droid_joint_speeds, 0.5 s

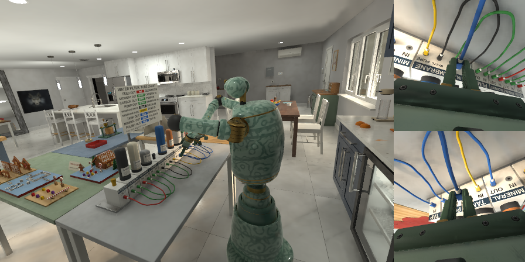R joints 118 28 -125 118 -140 81 -89, 506 -152 140, 48 -14 -87, 28 96 0, 13. L joints 111 18 -115 111 -142 93 -92, 505 83 141, 47 15 -87, -29 96 1, 13. Torso joints 303. Base. Camera -150 1133 654, 43 -86 -27, -90 -42 -8

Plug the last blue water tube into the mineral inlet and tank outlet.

[-0.16, 0.15, -0.06, -0.33, 0.04, -0.56, -0.52, 1.00, -0.28, -0.45, 0.10, -0.75, 0.09, -0.36, -0.50, 1.00, 0.000, 0.000, 0.000, 0.000]
